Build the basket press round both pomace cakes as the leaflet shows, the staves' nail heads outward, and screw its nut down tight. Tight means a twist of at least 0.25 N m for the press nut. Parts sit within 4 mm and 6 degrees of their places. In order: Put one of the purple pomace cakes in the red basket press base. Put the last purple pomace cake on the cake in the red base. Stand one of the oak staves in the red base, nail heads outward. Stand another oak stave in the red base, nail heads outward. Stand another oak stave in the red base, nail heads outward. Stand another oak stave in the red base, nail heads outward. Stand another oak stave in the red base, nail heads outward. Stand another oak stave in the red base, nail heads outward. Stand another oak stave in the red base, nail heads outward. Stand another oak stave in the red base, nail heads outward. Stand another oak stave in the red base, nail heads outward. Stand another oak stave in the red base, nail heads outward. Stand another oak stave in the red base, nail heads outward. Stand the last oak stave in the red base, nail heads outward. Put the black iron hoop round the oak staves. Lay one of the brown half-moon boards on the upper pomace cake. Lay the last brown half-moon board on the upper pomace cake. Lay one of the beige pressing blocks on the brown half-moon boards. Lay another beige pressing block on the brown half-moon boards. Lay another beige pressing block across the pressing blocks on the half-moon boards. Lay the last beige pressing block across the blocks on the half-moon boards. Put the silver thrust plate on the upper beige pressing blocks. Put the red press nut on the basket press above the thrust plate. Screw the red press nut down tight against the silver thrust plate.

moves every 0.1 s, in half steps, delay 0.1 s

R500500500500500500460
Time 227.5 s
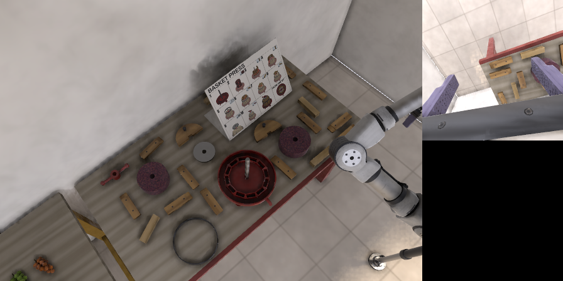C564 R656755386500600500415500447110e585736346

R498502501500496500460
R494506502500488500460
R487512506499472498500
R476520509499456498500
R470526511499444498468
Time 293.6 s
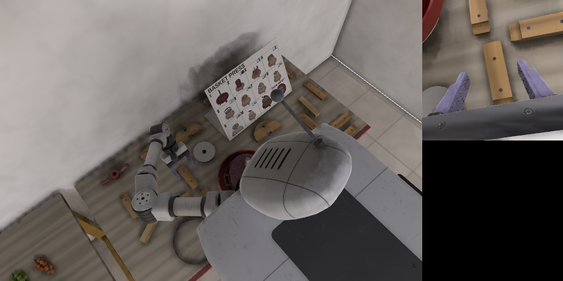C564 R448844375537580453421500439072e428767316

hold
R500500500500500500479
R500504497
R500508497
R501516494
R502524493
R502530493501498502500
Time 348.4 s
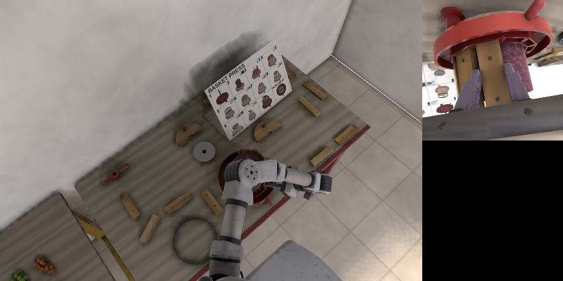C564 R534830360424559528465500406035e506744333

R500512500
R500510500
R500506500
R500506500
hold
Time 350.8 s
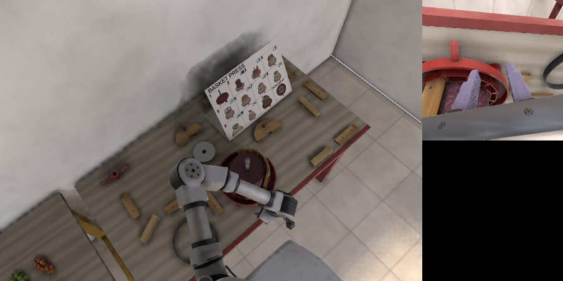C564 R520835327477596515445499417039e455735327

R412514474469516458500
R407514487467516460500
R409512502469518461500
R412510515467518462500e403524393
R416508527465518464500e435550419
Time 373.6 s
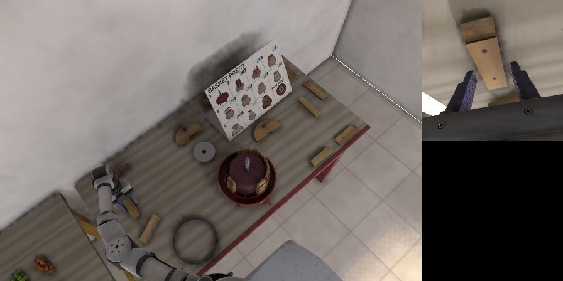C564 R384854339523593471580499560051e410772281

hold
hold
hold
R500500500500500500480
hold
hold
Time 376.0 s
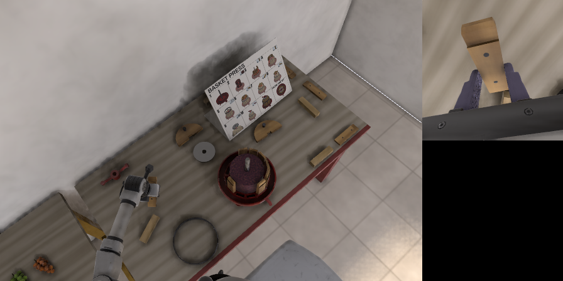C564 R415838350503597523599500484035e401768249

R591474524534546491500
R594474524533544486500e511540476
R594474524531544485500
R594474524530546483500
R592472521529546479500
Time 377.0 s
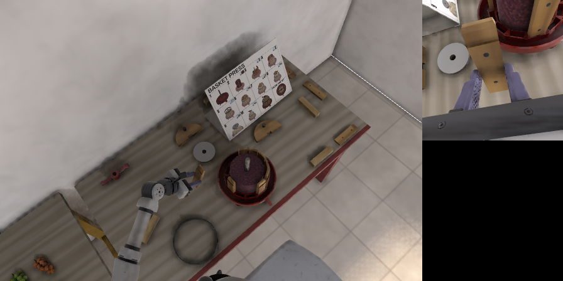C564 R465824361567562540551500414035e410790249

R576478505516548466500
R575486504513544469500
R575494504507534474500
R563502505503522482500
R543506506504512492500
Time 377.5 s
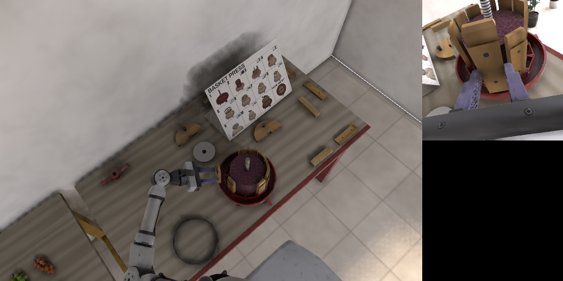C564 R485821363591538517518500402035e419801263

R527506504
R513504503500500500500
R507504502
hold
R500500500
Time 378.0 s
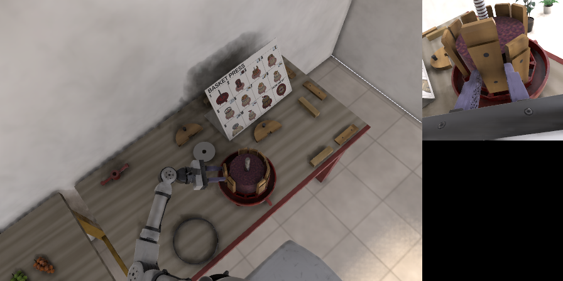C564 R489822364591537515516500401035e420802265

hold
hold
R500504500500502500500
R503508500
R504510502499502498500
R503512500
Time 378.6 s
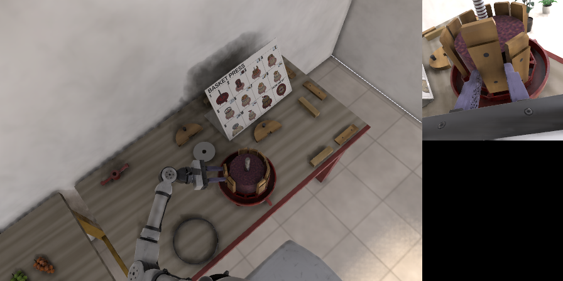C564 R489823364592537514515500401035e420802265

R503512500
R503508500
R501506502500502500500
R501506502
hold
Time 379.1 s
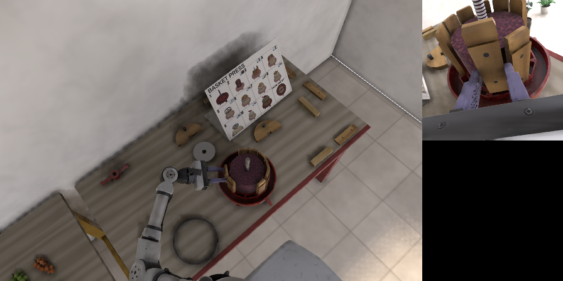C564 R490826364592537513514500401035e422803267

hold
R500500500
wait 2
R502502499
R502506499
R502510499
R500510500
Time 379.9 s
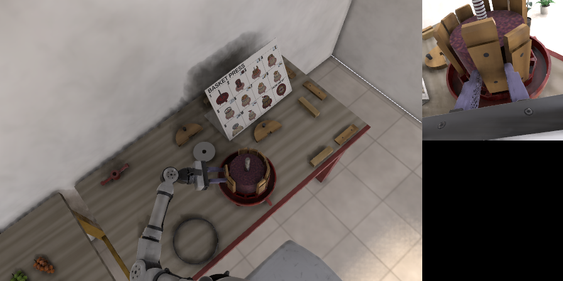C564 R490827364592537513514500401035e422804266

R500510500
R500510500
R500512500
R500514500
R500512500
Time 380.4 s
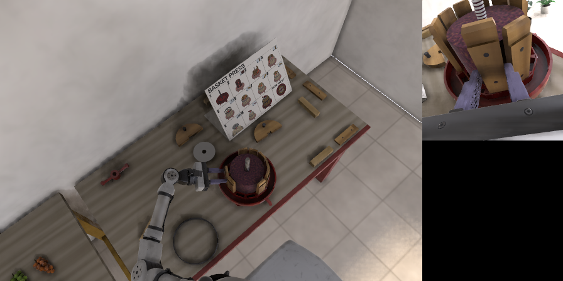C564 R490830364592537513514500401035e423805266

R500512500
R500512500
R500510500
R500506500
R500504500
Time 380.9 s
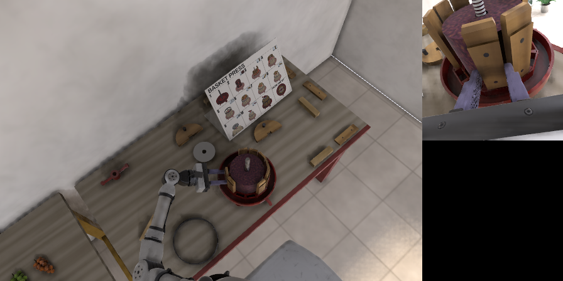C564 R490833364592537513514500401035e424806266

R500504500500500503500
hold
hold
R500500500500500500500
hold
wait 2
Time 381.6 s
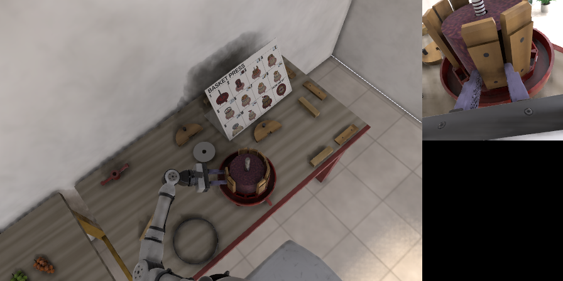C564 R490833364592537513514500401035e424805266

R500500500500500500514
R500500500500500500504
hold
R489498499
R475494495
R465466495500504503500
R466430496500510503500
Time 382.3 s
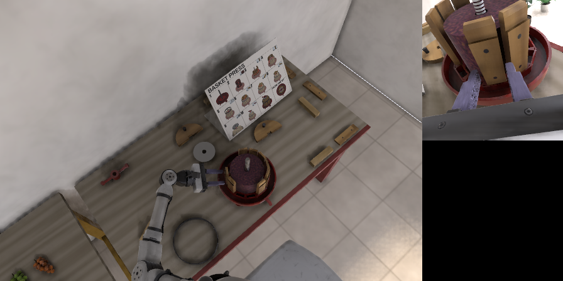C564 R486830363592538512513500401039e422803266

R480404501499516506500
R498396504500524510500
R517412515500534516500
R531438526501544517500
R539464533502552519500
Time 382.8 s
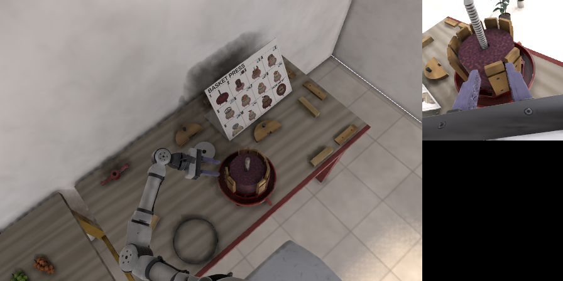C564 R487806366587548488486500401039e417785284

R541482531505552519500
R531488526505546516500
R521486519506538513500
R513486513506526511500
R506490508503516507500
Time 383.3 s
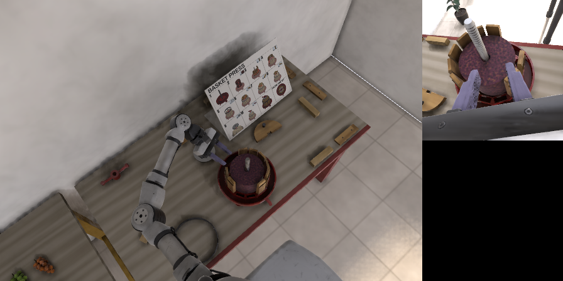C564 R494802373569560459449500414039e430770309

R503494503
hold
R500500500500500500500
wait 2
B500499500
B500496500
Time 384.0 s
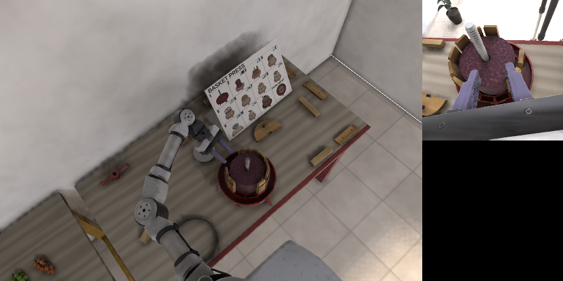C564 R495801373566562457446500416039e431769310

B501493500
B502490500
B502487500
B502484500
B502481500
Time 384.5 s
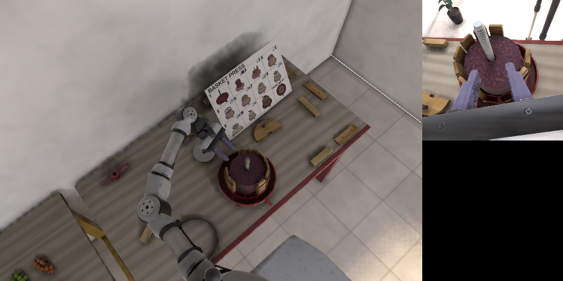C564 R498801377566561457446500416039e435769315

B502479500
B503476501
B503473501
B504471500
B504469500
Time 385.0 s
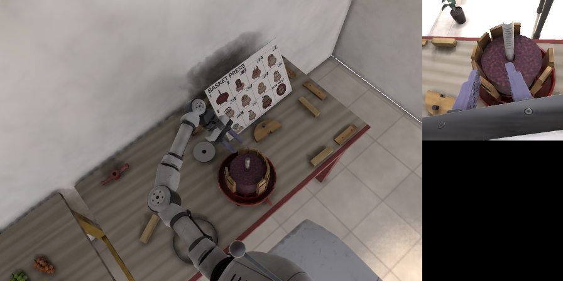C564 R507801386567561458447500416039e445769324

B504466500
B504464500
B504463500
B505461501
B505459501
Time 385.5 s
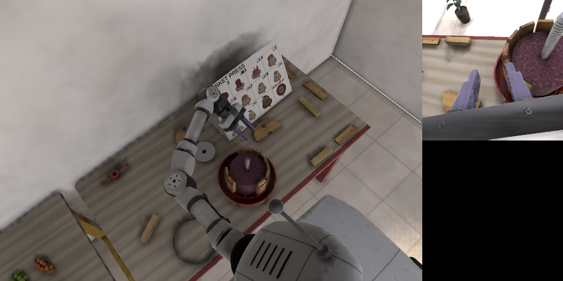C564 R520801400566562458446500416039e458769339

B505458500
B505457500
B506456501
B506456501
B505455500
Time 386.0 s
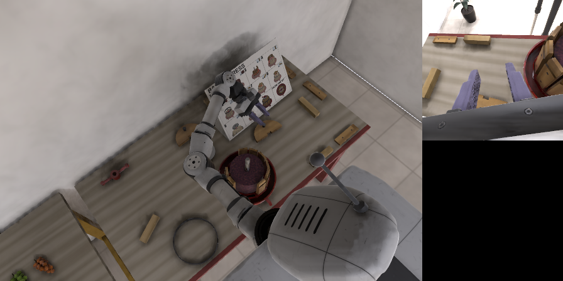C564 R535801415567562458447500415039e471769352

B505455500
B505455500
B506455501
B506455501
B506456500
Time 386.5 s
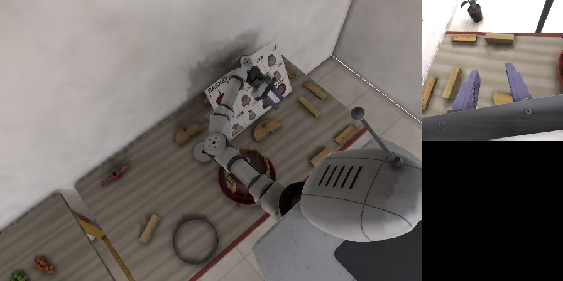C564 R553801435567562458447500415039e492769373

B505457500
B505458500
B505459501
B505460501
B504461500
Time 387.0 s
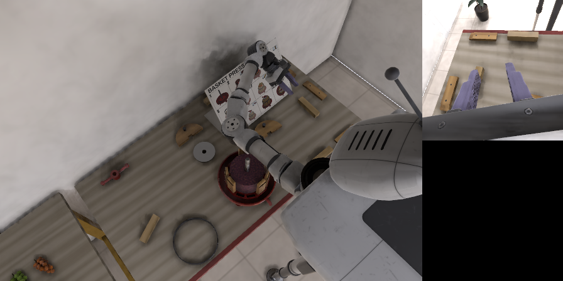C564 R569801452567562458447499415039e507769390

B504463500
B504466500
B504468501
B504470500
B504472500
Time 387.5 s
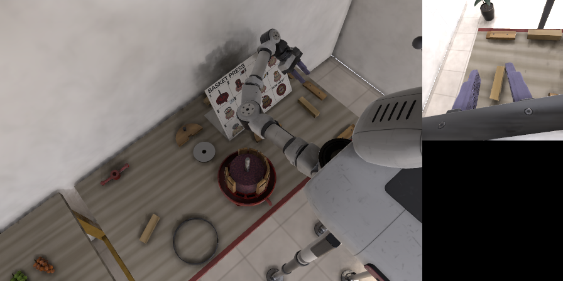C564 R582801466567562458447500415039e520769403

B503475500
B502478501
B502480500
B502483500
B502486500
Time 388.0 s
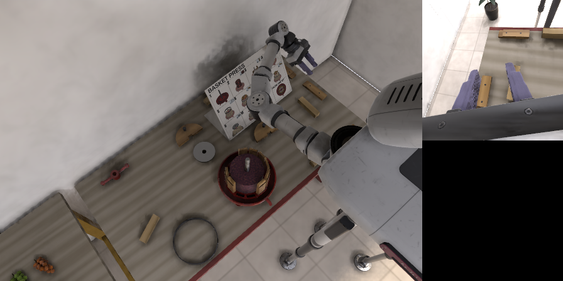C564 R591801475567562458447500415039e528769412

B502489500
B501492500
B500495500
hold
hold
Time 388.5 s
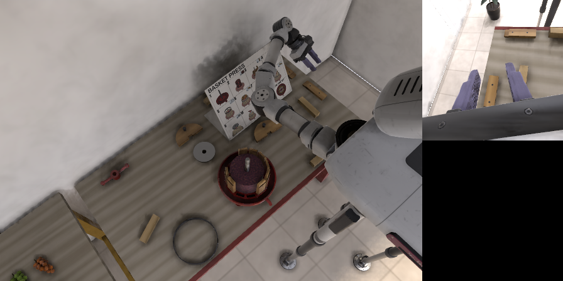C564 R594801478567562458447499415039e531769415

hold
hold
hold
R503512500501504502512
R507528502503510503500
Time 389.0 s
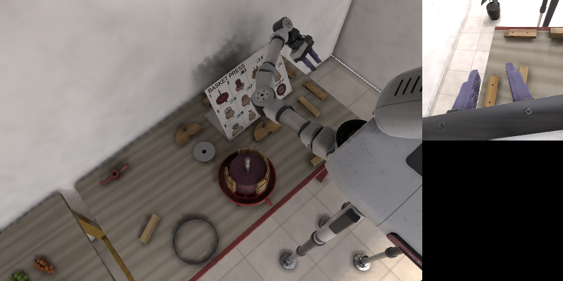C564 R594802478566562458446500416039e531769415

R512554506504518505500
R518574509505524506500
R524588514508528509500
R527594514508528509500
R520598512506522508500
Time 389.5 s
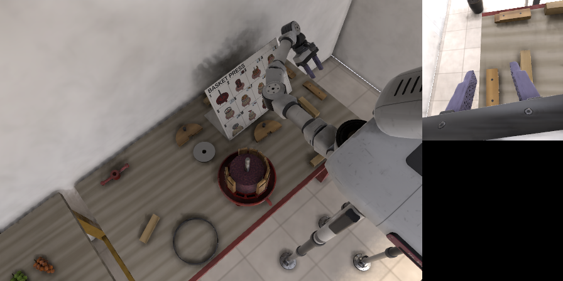C564 R600822481552568448429500430051e545772424

R509600508504514505500
R502588506503508503500
R502572506503504503500
R501548504
R500530503
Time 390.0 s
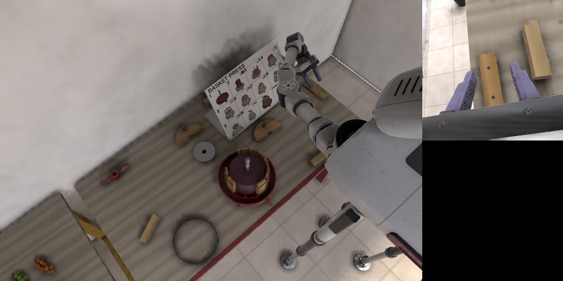C564 R601843483546570445424499435051e558779428

R498512501
R500504500
hold
hold
R504504502
R507510502502500499500
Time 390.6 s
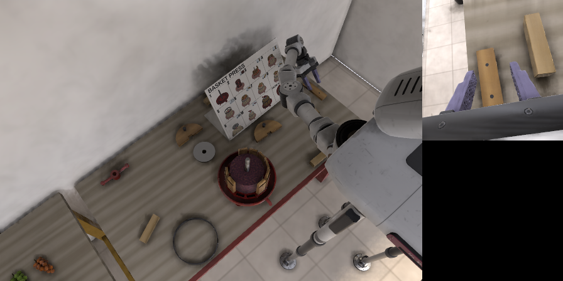C564 R601845483545570446424499435051e559779428

R513524503
R514534504
R513536503500502500500
R508530501
R503522500
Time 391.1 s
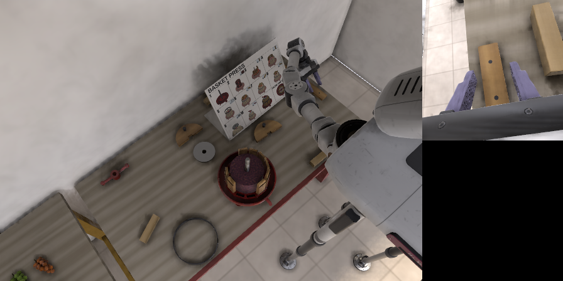C564 R604851483546570446423500436051e565781429

R501514502
hold
R500502500
hold
hold
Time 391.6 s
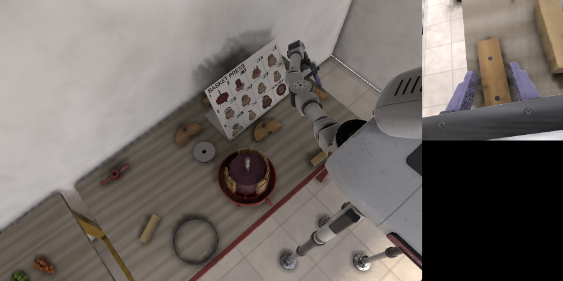C564 R604855484545571446423500436051e568782430

R500500500500500500480
hold
hold
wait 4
R500500500500500500494
R503494503
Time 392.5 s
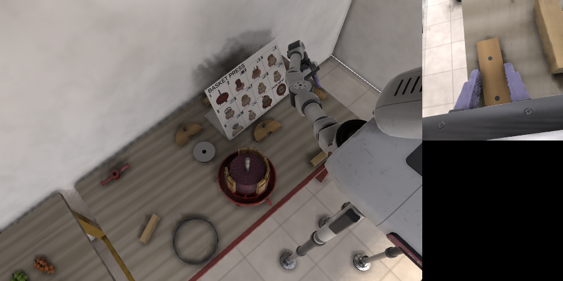C564 R604855484545571446423500436035e568782430

R505480509501498502500
R504460512507494505500
R501440507510488510500
R498428501513482513500
R493420495515476516500
